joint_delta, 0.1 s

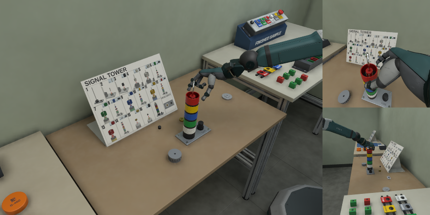R joints 2 27 85 15 55, 773 13 236, 44 48 -76, 74 -68 0, 47, tips 15 4 124, 15 89 125, 6 43 73. Torso joints 480. Base. Camera 750 901 827, 15 -78 -61, -98 -19 1

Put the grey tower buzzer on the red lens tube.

R508468530502472499t500500500m500500501 B500500500
